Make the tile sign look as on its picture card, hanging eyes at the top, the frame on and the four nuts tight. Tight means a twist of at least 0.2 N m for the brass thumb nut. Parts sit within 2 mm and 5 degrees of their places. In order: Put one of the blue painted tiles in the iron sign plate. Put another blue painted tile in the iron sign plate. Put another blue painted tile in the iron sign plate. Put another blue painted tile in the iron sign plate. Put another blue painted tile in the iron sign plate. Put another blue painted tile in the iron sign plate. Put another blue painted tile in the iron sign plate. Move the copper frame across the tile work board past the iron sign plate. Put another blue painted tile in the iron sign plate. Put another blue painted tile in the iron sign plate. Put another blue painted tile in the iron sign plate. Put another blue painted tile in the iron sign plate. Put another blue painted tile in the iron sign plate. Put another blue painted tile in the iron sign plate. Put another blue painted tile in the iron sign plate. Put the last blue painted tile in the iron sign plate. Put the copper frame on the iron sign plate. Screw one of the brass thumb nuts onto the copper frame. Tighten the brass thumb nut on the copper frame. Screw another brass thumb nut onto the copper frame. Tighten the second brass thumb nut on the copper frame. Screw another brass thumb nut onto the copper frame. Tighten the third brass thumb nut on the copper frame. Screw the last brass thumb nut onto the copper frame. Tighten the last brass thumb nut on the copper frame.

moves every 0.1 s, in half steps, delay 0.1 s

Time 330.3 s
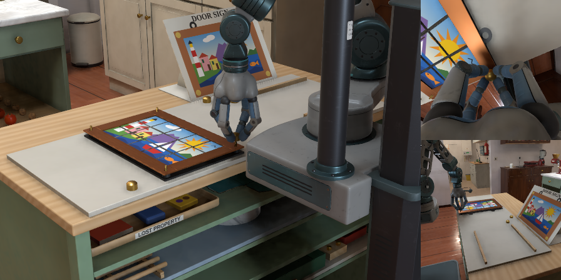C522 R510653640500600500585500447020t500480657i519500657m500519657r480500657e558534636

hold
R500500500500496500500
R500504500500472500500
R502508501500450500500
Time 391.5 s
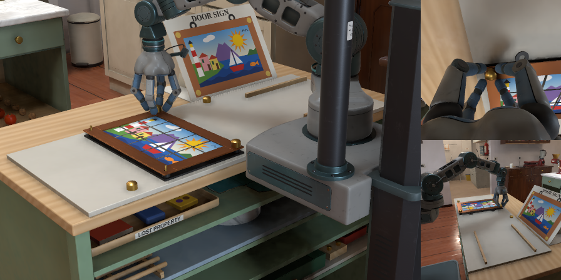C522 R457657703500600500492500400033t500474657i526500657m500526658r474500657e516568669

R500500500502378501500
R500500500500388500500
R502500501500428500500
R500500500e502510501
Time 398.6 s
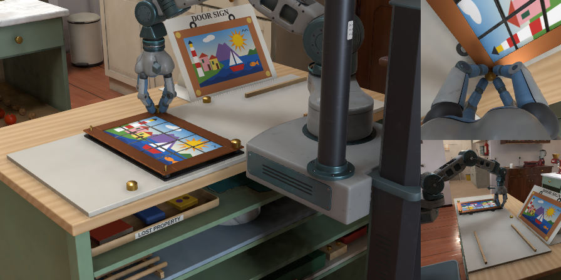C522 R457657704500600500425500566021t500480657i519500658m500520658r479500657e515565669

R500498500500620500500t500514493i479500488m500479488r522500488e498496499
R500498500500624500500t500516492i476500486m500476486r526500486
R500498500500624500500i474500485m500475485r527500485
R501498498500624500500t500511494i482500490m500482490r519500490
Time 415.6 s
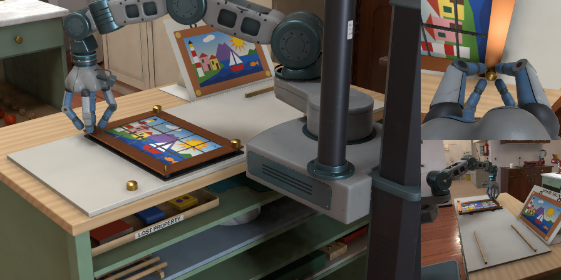C522 R417657670500600500402500482033t500474657i526500657m500526658r474500658e485576652

R500500500500376500500
R498500499500376500500
R500500500500376500500e502510501
R500500500502376501500
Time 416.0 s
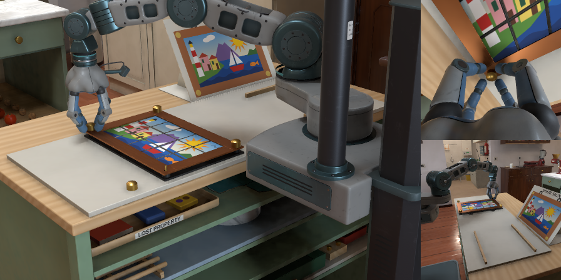C522 R417657670500600500452500412033t500474657i526500657m500526658r474500658e485577652

R502500501502376501500
R501500498500376500500
R500500500500378500500e504510502
R500500500500380500500
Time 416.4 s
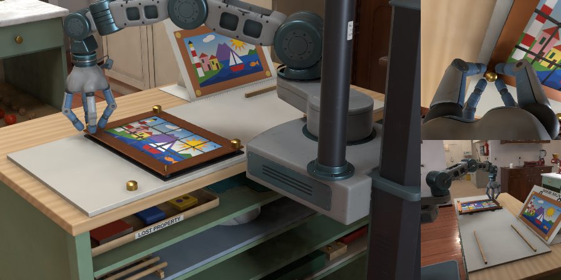C522 R417657670500600500539500408033t500474657i526500657m500526658r474500658e485578652

R500500500500408500500
R500500500500452500500
R500500500
hold
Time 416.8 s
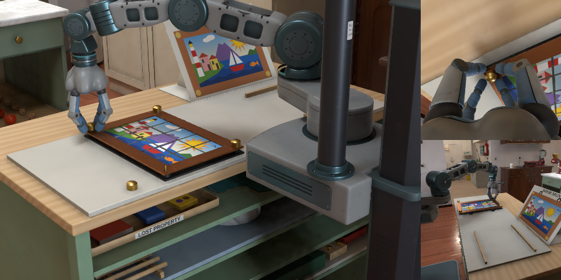C522 R417657670500600500587500450033t500474657i526500657m500526658r474500658e486580652

hold
Rt500504501i496500501m500494500r506500500
hold
Rt500505500i496500500r506500499
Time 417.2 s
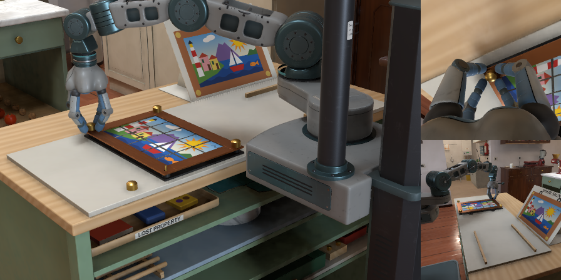C522 R417657670500600500587500450029t500476658i524500658m500524658r476500658e486580652

R500500500500510500500m500497499
R500500500500548500500t500505498i493500497m500493497r507500497
R499500502500590500500t500507496i488500494m500488494r512500494e502502501
R499500502500616500500t500508496i488500494m500486493r514500493
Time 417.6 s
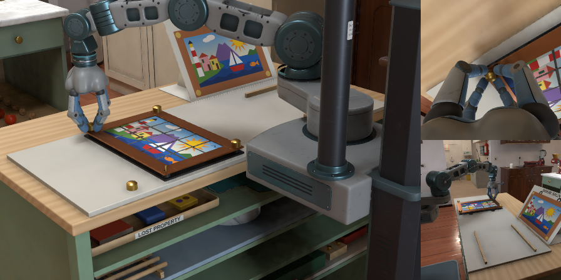C522 R417657670500600500573500432021t500480657i520500657m500520657r480500657e486579652

R499498502500624500500i487500494m500486493r514500493
R499498502500624500500i488500494
R499498502500624500500e500494500
R499498502500624500500
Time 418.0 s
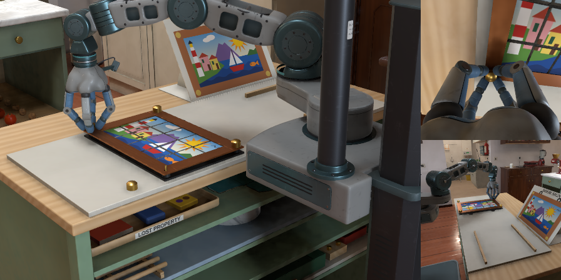C522 R417658670500600500494500400019t500481656i519500656m500520657r481500657e485578652

R499498502500624500500
R499498502500624500500e500494500
R499496502500624500500
R499496502500624500500
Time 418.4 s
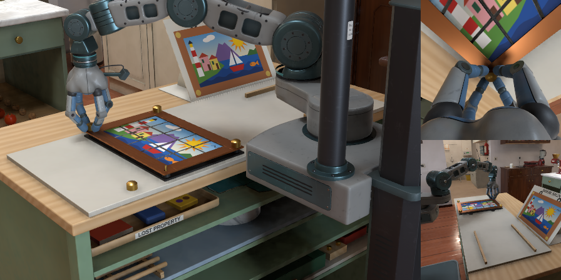C522 R417658670500600500418500442019t500481656i519500656m500520657r481500657e485577652

R499498502500626500500e498492499
R499498502500626500500
R499498502500624500500
R499498502500624500500e498492499
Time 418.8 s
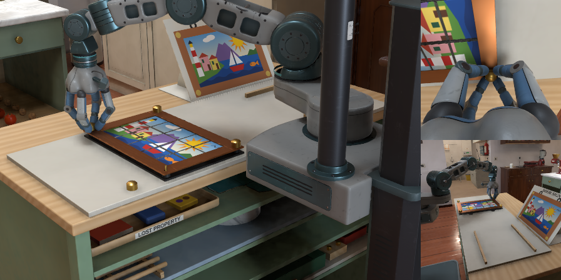C522 R417658670500600500404500528019t500481656i519500656m500519657r481500657e485575652

R499498502500624500500
R499496502500624500500e500496500
R499496502500624500500
R501496503502624501500
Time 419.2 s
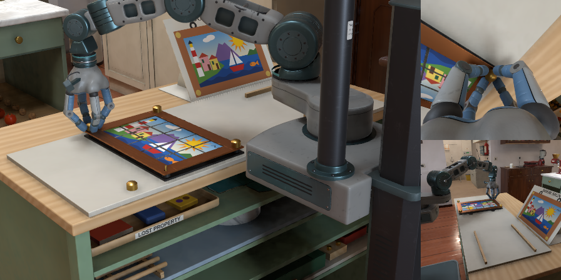C522 R417658670501600500462501592019t500481656i519500656m500519657r481500657e484574651

R501496503502626501500
R499496502499626502500e499492502
R499496502499624502500
R499496502500624500500
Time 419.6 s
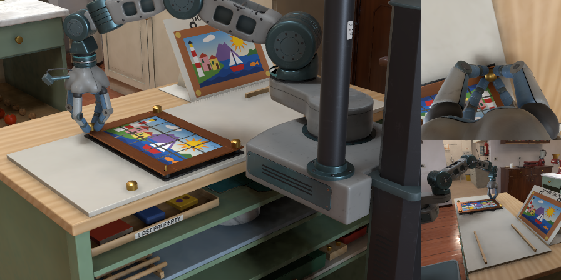C522 R417658670500600500549500587019t500481656i519500656m500519657r481500657e483572651

R499496502500624500500e498494499
R499496502502622501500
R499496502502612501500
R499496502500572500500
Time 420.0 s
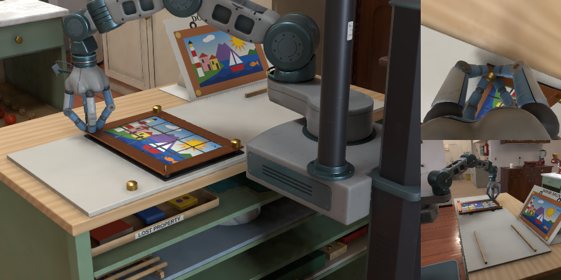C522 R417658670500600500598500518019t500481656i519500656m500519657r481500657e483571650

R499496502500528500500
hold
hold
Rt500504498i494500497m500493497r507500497
R499496502502492501500t500499500i499500500m500499500r499500500
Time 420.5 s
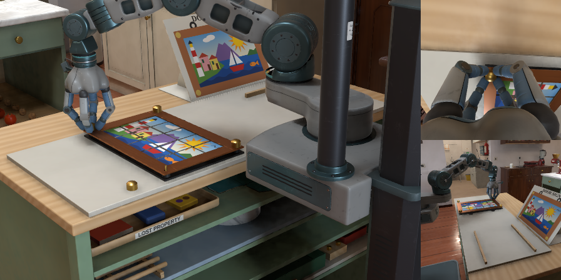C522 R417658670500600500600500496019t500481656i519500656m500519657r481500657e482570650

R499496502502452501500t500498500i502500500m500502500r498500500
R499498502500408500500t500496500i504500500m500504500r496500500e507510503
R500498500500382500500
R502500501500376500500
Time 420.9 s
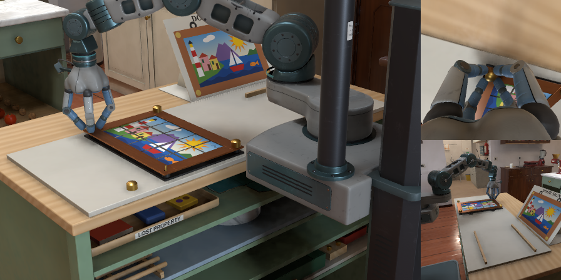C522 R417657670500600500596500528024t500478657i521500656m500522657r477500657e483571650

R501500498500376500500
R501502498498376499500t500499500i501500500m500501500r499500500e507512505
R500500500498376499500t500498500i502500500m500502500r498500500
R501500503500376500500t500498501i502500501
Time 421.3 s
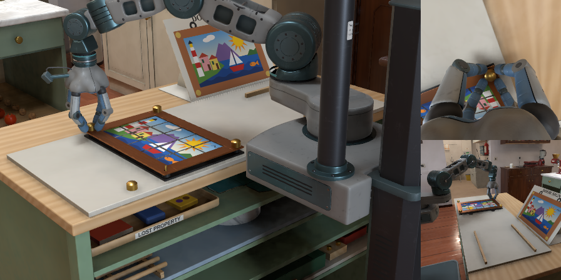C522 R417657670500600500538500593029t500476657i524500656m500524657r476500657e484572651

R500500500500376500500i502500501
R500500500500376500500e506510502
R500500500500376500500
R500500500500376500500
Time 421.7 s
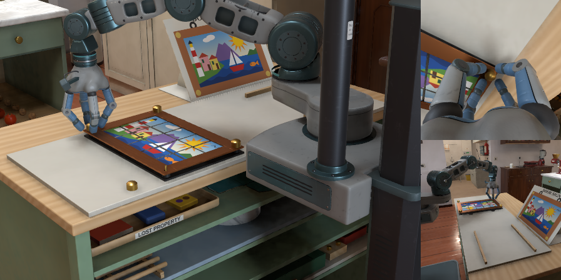C522 R417657671500600500451500587032t500474658i526500657m500526657r474500657e484574651

R500500500500376500500
R500500500500376500500e506512502
R500500500500376500500
R501500498500376500500
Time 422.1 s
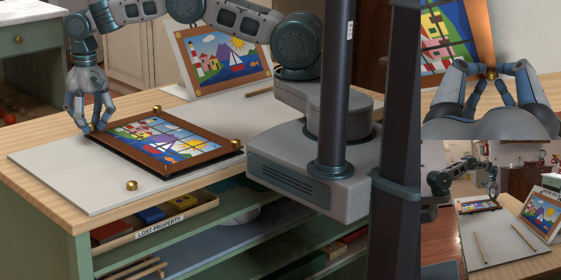C522 R417657671500600500401500516033t500474658i526500657m500526657r474500657e485575652

R501500498500376500500
R500500500502376501500
R500500500502376501500e503510499
R500500500500376500500
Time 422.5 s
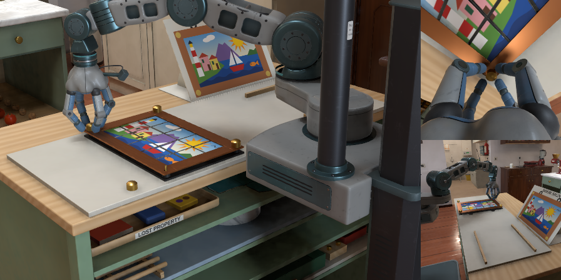C522 R417657670500600500426500433033t500474658i526500657m500526657r474500657e485577652

R500498500500376500500
R500500500500376500500
R500500500502376501500e503508499
R500500500502378501500
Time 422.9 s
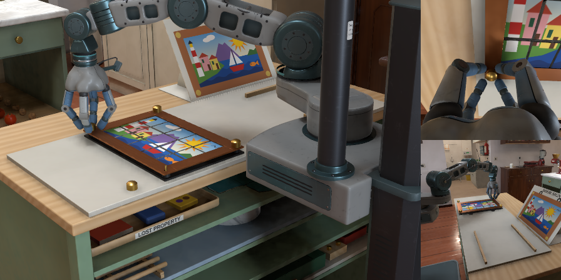C522 R417657670500600500507500400033t500474658i526500657m500526657r474500657e485578652

R500500500500378500500
R500500500500388500500e499510502
R500500500500430500500
R502500501500472500500
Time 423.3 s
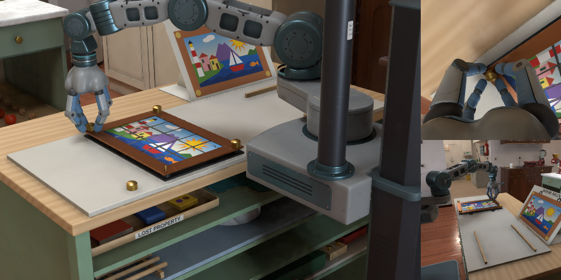C522 R417657670500600500580500440033t500474658i526500657m500526657r474500657e486580652

hold
hold
hold
Rt500505500i495500500m500496500r504500500
R500498500500502500500
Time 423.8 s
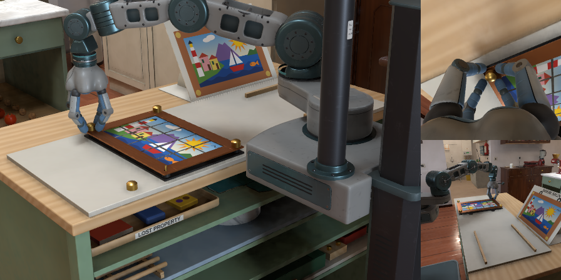C522 R417657670500600500587500451033t500474658i526500657m500526657r474500657e486580652

Rt500505500i495500500m500496500
R500500500500508500500t500503500i496500500m500496500r504500500
R500500500500548500500t500503499i497500499m500497499r503500499
R500500500500590500500t500505498i493500497m500493497r507500497
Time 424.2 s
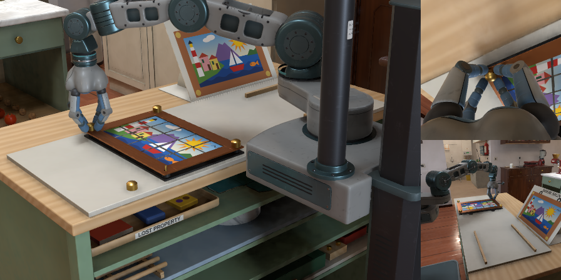C522 R417657670500600500586500448023t500479658i521500657m500522657r478500657e486580652

R500500500500614500500t500507496i490500495m500490495r510500495e500496500
R500500500500622500500i489500495m500489495r510500495
R500500500500624500500t500507496i488500494m500487494r512500494
R498498499500624500500t500507496i487500493m500486493r512500494e498496499
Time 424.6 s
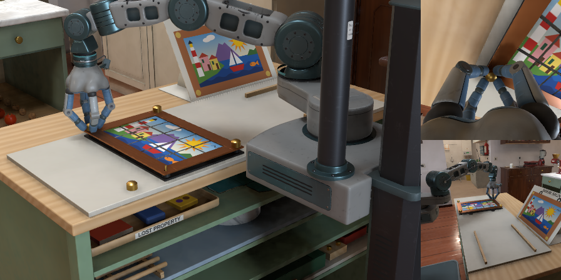C522 R417657670500600500528500404020t500481656i519500657m500521657r480500656e486579652

R498498499500624500500
R498498499500624500500
R497498501500626500500e494494500
R497498501500626500500
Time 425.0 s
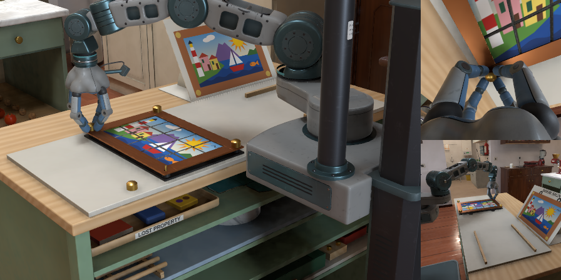C522 R417658670500600500442500418020t500481656i519500656m500520656r480500656e485577652

R497498501500624500500
R497498501500624500500e498496499
R498498504500624500500
R498498504500624500500
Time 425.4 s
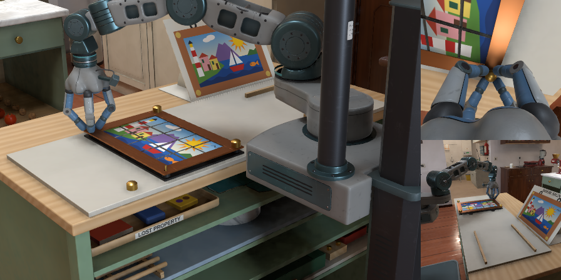C522 R417658670500600500400500495020t500481656i519500656m500520656r480500656e485576652

R498498504500624500500e497496501
R498496504502624501500
R500496504502626501500
R500496504500626500500
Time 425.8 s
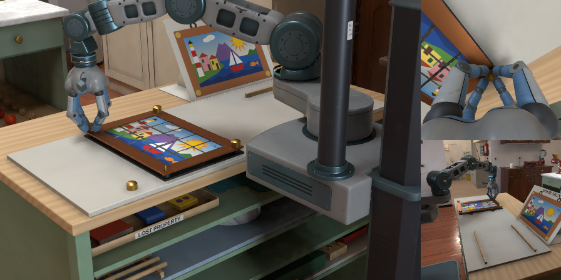C522 R417658670500600500433500574020t500481656i519500656m500520656r480500656e484575651

R501496503499624502500
R501496503499624502500e501494503
R501496503500626500500
R501496503500626500500
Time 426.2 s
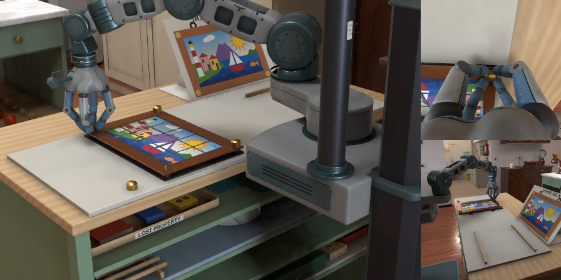C522 R417658670500600500517500599020t500481656i519500656m500520656r480500656e484573651

R501496503500624500500
R501496503500624500500e500494500
R501496503500622500500
R502496501502612501500
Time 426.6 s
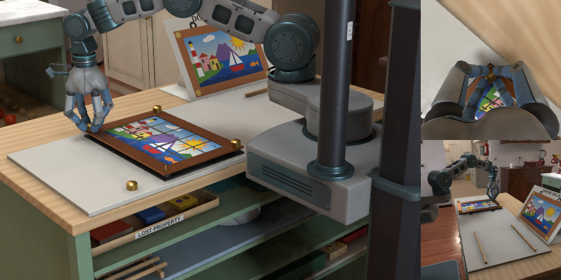C522 R417658670500600500588500548020t500481656i519500656m500520656r480500656e483571651

R500496500500570500500
R500496500500528500500
hold
hold
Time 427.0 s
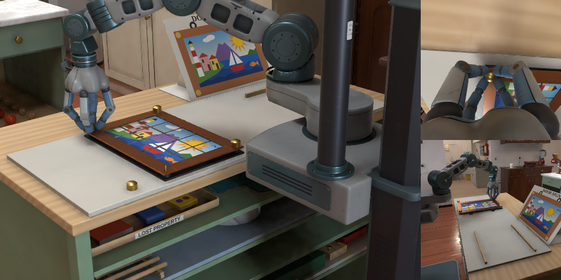C522 R417658670500600500600500496020t500481656i519500656m500520656r480500656e483570650

Rt500506498i490500495m500489495r511500495
Rt500504499i493500497m500492496r508500497
R500494500
Rm500491496r509500496
R500494500i492500496
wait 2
Rt500502499i495500498m500495498r505500498
R500494500500492500500t500499500i500500501m500499500r499500500
R500494500500452500500t500498500i502500500m500502500r498500500
